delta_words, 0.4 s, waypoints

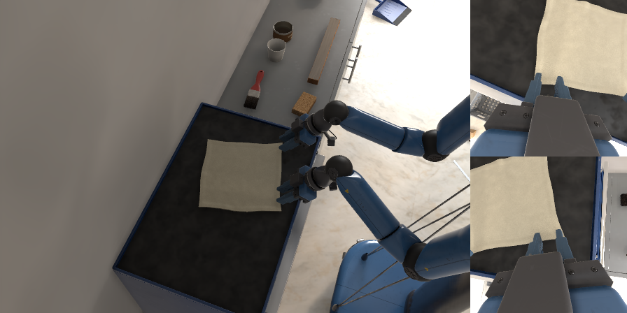R 160 1197 839, -62 78 5, 9 0 100, 30. L 142 1195 640, -63 78 5, 8 0 100, 30. Camera 2212, 0 84 55, 100 0 0

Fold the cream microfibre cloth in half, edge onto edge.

R right 1 down 4 near 3 tipleft 1 open 3 L right 5 down 6 away 3 tipleft 1 open 3
